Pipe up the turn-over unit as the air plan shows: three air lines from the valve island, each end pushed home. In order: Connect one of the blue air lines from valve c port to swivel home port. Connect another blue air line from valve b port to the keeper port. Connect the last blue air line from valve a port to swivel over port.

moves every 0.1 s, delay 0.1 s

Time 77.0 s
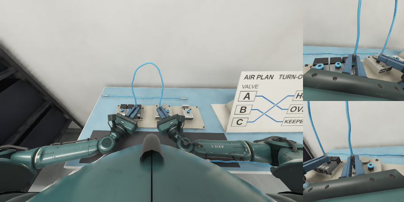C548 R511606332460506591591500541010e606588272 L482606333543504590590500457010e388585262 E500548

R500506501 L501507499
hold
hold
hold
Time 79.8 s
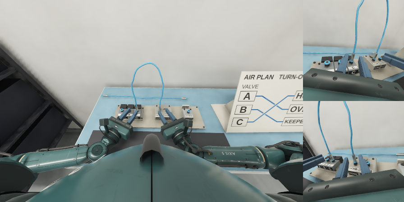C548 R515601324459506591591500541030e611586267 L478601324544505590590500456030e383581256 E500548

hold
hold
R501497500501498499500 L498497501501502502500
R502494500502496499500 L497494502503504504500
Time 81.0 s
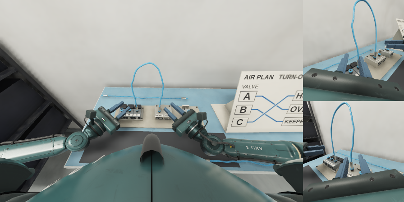C548 R520592324440502580578483560030e624569263 L470592326561505579575529441030e372563252 E500548

R506492505505491492500 L489494506505508512500
R507493506504492492500 L488495506505507512500
R507495506503492491500 L488497508504506513500
R507496506503492491500 L488498509503506513500
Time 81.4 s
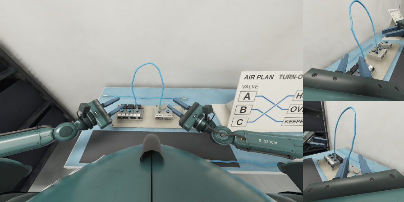C548 R523588326430505572567470568030e628561260 L465588328569511572560547436030e369555249 E500548

R506498507503493491500 L488498509503506512500
R506498507503493490500 L488499509503505512500
R506498508502493490500 L488499510502504512500
R507498509501494490500 L487499511501504512500
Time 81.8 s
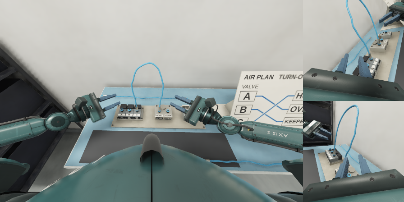C548 R526586329424512564554458573030e630556259 L460588332572521567544560434030e368551248 E500548

R507499509501494490500e502493501 L487500510501504512500e499488503
R507500510501494490500 L486501511501504512500
R507501510500495490500 L486501511500503512500
R507500511500495489500 L485502512500502512500
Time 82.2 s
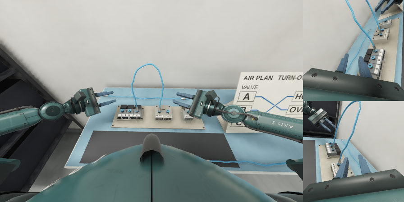C548 R529587333421523557540449576030e631553259 L454589337571533563528568433030e368547249 E500548

R507500511500495489500 L485501513500502512500
R507501511499496489500 L486501513499502512500
R508502511499496489500e497478513 L486501513498502512500
R508502512499496489500 L486502513498501511500e502499509
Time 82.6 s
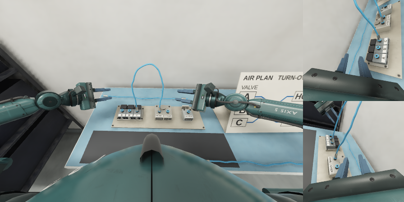C548 R532587337422536551525444579030e630544264 L448589342566545560513571431030e368546251 E500548

R508503514498497488500 L485503514497501511500
R508504516497498488500 L485505515497500511500
R508506516496498488500 L485508515496500511500
R509507515496499488500 L485508515495499511500
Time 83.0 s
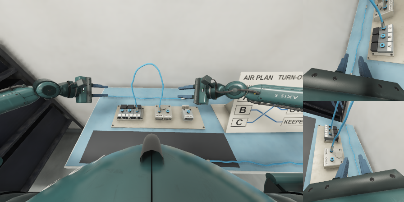C548 R535588343427551546512443581030e627535270 L442591348558558557500570428030e369546255 E500548

R510507515496499488500 L484508516495499510500
R510508516495500488500 L483510517494499510500
R509508516494500488500 L484510517493498510500
R509509515494500487500 L485510516493497510500
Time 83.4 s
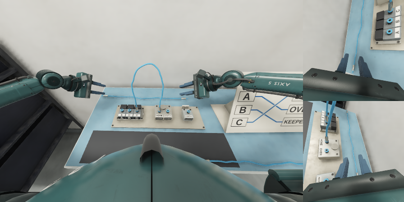C548 R539591350437566541501448585030e623531277 L435594355547571552491563423030e371547262 E500548

R508510514494501487500 L487511515493497510500
R508511513494501487500 L489512514492498510500
R508512512493502487500 L490512513491498510500
R508513511492502487500 L491512511491497510500
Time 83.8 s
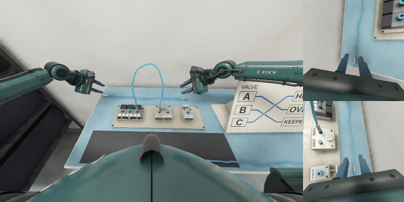C548 R543596356451580534492457590030e617526285 L429599362534583545485552416030e376548271 E500548

R508514510492502487500 L492513510491497509500e514497523
R508515509492503487500 L493513510490497509500
R510516508491504487500 L493513510489496509500
R510518507490505487500 L493515509489495509500
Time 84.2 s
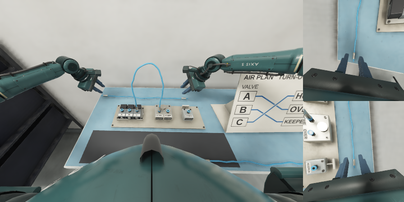C548 R547601361469592525488470595030e608523293 L425604366520592533482536409030e382547281 E500548

R510519506490506486500e476508519 L493516508488494509500
R511520506490507486500 L493517508487493509500
R511520506490507487500 L496516508488492508500
R510518504491507489500 L498515506488491507500
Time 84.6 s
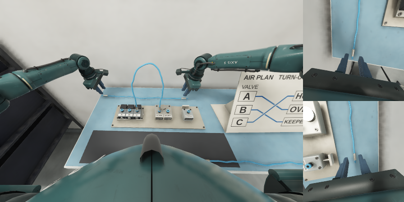C548 R551610364490599512492487599030e597526301 L422611370506599516487517402030e392547292 E500548

R506514502493506491500 L498511505490492505500
R505510501495505493500 L499508503493494504500
R503505501497503496500
R501502500 L500501500499499501500
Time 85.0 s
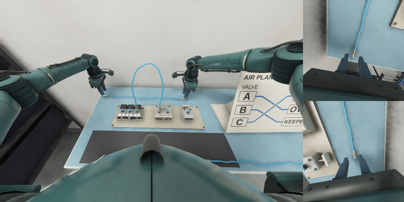C548 R554616365505600501500499600030e587530306 L421617372497600501498501400030e404549300 E500548

hold
hold
R500504501500501500500 L500505500
R500508502500502500500e500510501 L500509500
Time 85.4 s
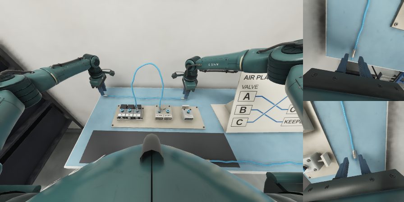C548 R555616365506600500501500600030e587530307 L421617372496600500499500400030e404549301 E500548

R499511502500502500500 L500511500
R501511501500502500500 L500511500
R500510501500502500500e501510499 L500511500500501500500
R500510501501503500500 L500510500
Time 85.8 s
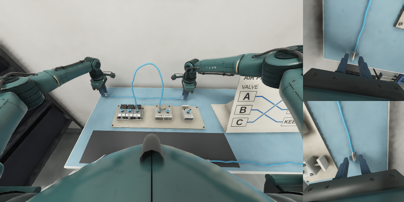C548 R554621366506600499504500600030e586534307 L421621372496600500499500400030e405551301 E500548

L500506500
R500502500 L500502500
hold
hold
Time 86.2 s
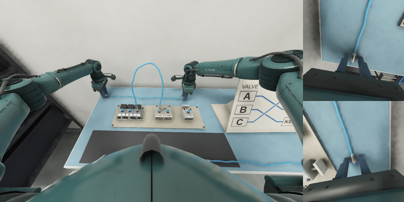C548 R554623366506600500507500600030e586536308 L421624372496600500498500400030e406553301 E500548

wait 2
L500501500
L500502500
L500502500
L499502500
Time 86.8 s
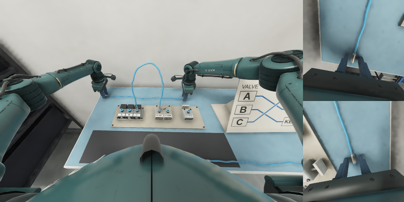C548 R554623366506600500507500600030e586536307 L421624372496600500498500400030e406553301 E500548

hold
L500501500
L500501500
L500502500
L500503500
L500500500
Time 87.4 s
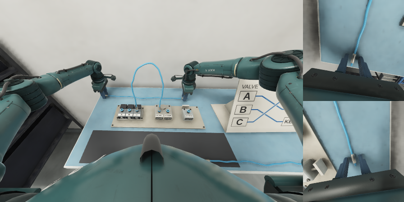C548 R554623366506600500507499600030e586536308 L421625372496600500498500400030e406553301 E500548

hold
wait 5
R500501500
hold
R500502500
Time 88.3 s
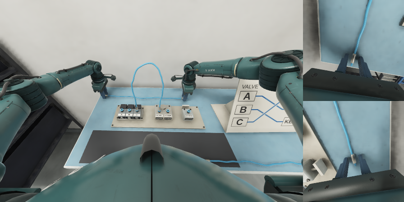C548 R554623366506600500507500600030e586536308 L421625372496600500498500400030e406553301 E500548

R500502500
R500502500
R501502500
R501502500
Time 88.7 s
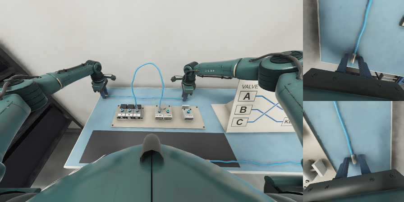C548 R554624366506600500507500600030e586537308 L421625372496600500498500400030e406553301 E500548

R500502500
hold
R500502500
R500503500
R500500500
hold
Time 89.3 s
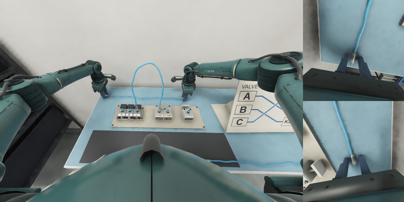C548 R555624366506600500507500600030e586537308 L421625372496600500498500400030e406553301 E500548

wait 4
R500500500500500500470 L500500500500500500470
hold
L500499500
hold
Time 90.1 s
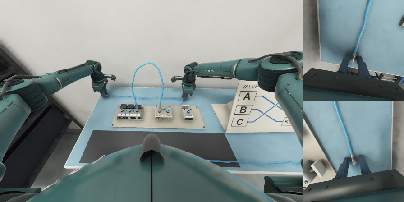C548 R555624366506600500507500600030e586537308 L421625372496600500498500400020e406553301 E500548

hold
hold
hold
hold
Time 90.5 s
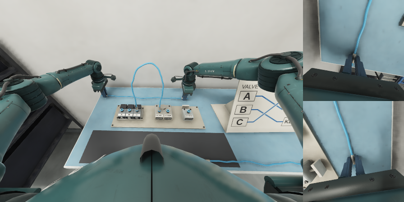C548 R555624366506600500507500600011e586537308 L421624372496600500498500400010e406553301 E500548

hold
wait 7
R497497500502501502500 L501497499502500498500
R494493500503502505500 L503493499505501496500
R491487501505502508500 L505489498508501493500
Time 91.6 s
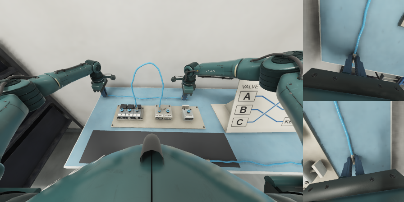C548 R554624366504600502508498600010e587537307 L422624372498600502498502400010e405553300 E500548

R489485502506503510500 L507486498510500491500
R488483502507505512500 L508484498510498489500
R487481501508506513500 L510482498511498488500
R488480500508506514500 L510482496511497488500
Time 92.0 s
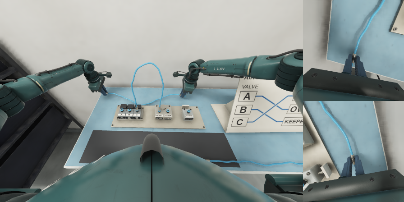C548 R549617367489599511515490598010e594534304 L425617371511598517500517402010e395552293 E500548

R489480499507506514500 L510482495510496488500
R490482498506506515500 L511483495509496487500
R491484497505506515500 L512483495508496487500
R493484494505507515500 L511483494507495487500
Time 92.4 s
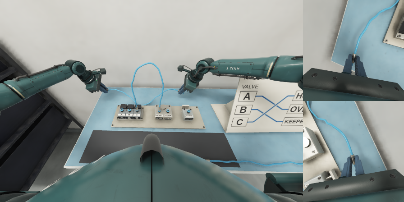C548 R544608366470592524526484595010e603532298 L429609369527591533510531405010e385552284 E500548

R494484491505507515500 L511483493507495487500
R495483490504506515500 L512484491507496487500
R494483490504506515500 L514484491507497487500
R494484489504506515500 L515485490506497486500
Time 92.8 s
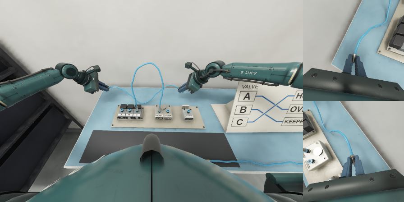C548 R542601362453582533539485591010e613533290 L435602366541580544523538410010e379552276 E500548

R494485488503505515500 L516485490505497486500e491497485
R494485488503504514500 L516485489505498487500
R494485489504504514500 L517484489505498488500
R494486488504504514500 L517486488504498487500
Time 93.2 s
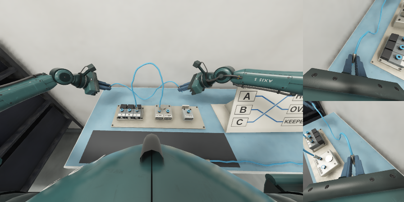C548 R539594357440568542549490587010e620535282 L442595361553567552534539415010e375551269 E500548

R494487488503504513500 L516487488504498487500
R494489489503504512500 L515488487504498488500
R494491490503504512500 L514491487503499488500
R496494490502504512500 L513494487502499488500
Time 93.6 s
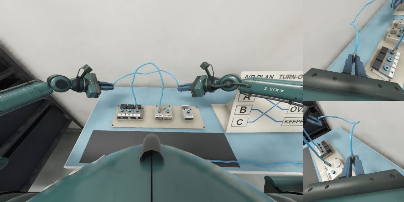C548 R537589352431553549556496583010e625538275 L448590356562553558544537418010e373551263 E500548

R497496491502505511500 L513495488502498488500
R499498491502505510500 L514496488502498489500
R501498491503504509500 L514498488502498489500
R503499491503505509500 L514499487501498490500
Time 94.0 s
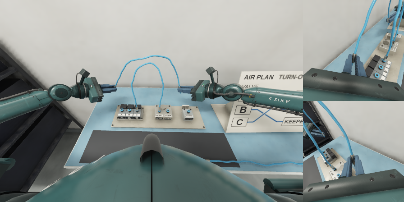C548 R536587348427540555562503579010e628540270 L454588351569539561552531421010e371552259 E500548

R503500491503505508500 L514499486501498490500
R504499489502505508500e504497491 L513498485501498490500
R506499488502506507500 L512498485501498490500e499497497
R507498488503506506500 L512499485502498491500e499494501
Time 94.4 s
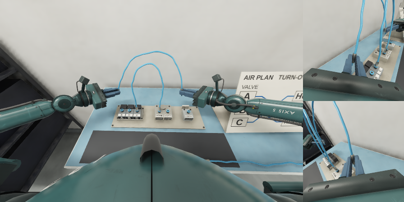C548 R538588344427529563567508574010e630543265 L460588344572527564559524423010e371554256 E500548

R508500488503506506500 L512500486502497491500
R509499488503506505500 L510499487501497491500
R509499488504507504500 L509500487501497492500
R509499489504507504500 L509500489501496492500
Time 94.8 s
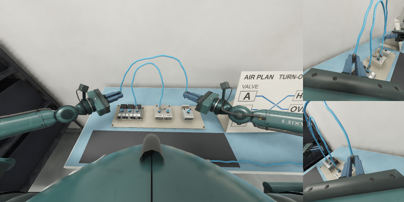C548 R542586339432520571573510567010e632543259 L464587339572516568565517426010e370552256 E500548

R509500490504506503500 L510499491501495492500
R508501493504506502500 L509501493501495493500
R508503494504507501500 L508503494501495494500
R508507494504507501500 L507507495500494494500
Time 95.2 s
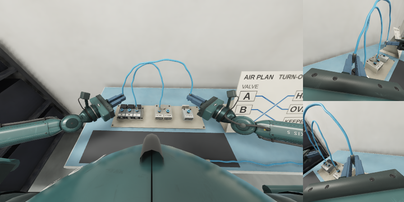C548 R546587335439513578579509561010e633544255 L468587335568507573572510432010e371555257 E500548

R508510494503507500500 L507510495499493495500
R506512494503507499500 L506513497499492496500
R505514495503507498500 L505514498499491496500
R504514496503506498500 L503514499498491497500
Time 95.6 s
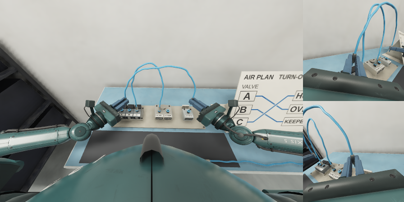C548 R549591332448509585585506552010e633546255 L471592333560503580580504440010e374560260 E500548

R504514498503506499500 L502512500498491498500
R502514498502506498500 L501511500499491498500e509512509
R501513499502506498500 L500511500499492498500
R500510500502505498500 L499510500499494499500
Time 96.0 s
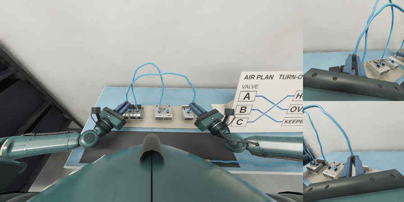C548 R550597331456507589590502544010e631549259 L472597333549503587587500451010e377567263 E500548

R500507500501503499500 L499508500499495500500
L500504501
R500501500
L500500500
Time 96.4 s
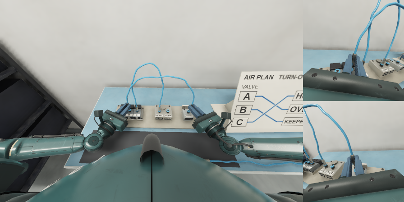C548 R550600331460506591591500541010e630552262 L471600333544504590590499456010e380570265 E500548

hold
hold
R500502500 L500502500
R500505500 L500505500
R500506501 L501506500
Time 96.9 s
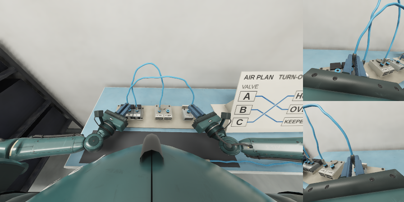C548 R550601331459506591591500541010e630552262 L471601333544504590590499456010e380570265 E500548

R500506501 L501506500
L500504500
hold
L500500500
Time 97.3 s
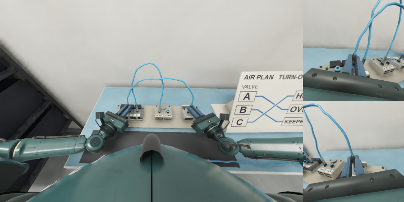C548 R550603331459506591591500541010e629553263 L472603333544504590590499456010e380572265 E500548

hold
R500500500 L500500500
L500503500
L500506500
L500507500
L501507500
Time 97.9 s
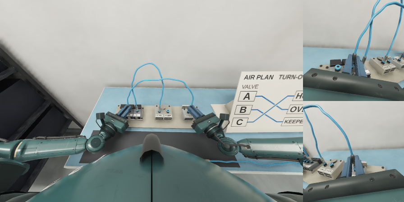C548 R550603331459506591591500541010e629553263 L472604333544504590590499456010e381572265 E500548

L501507500
L501507500
L501507500
L501507500
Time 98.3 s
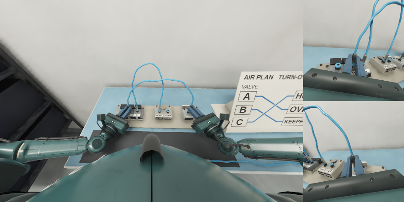C548 R550603331459506591591500541010e629554263 L472605333543503590590500457010e381573265 E500548

L501508500
L501509500
L501509501
L501508501
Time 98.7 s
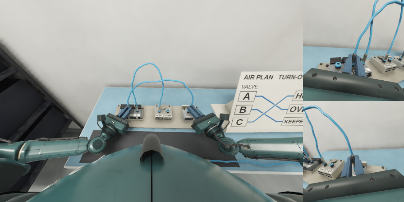C548 R550603331459506591591500541010e629554263 L471606333543502590590500457010e381574265 E500548

L501508500
L501508500
L501509500
L501510500
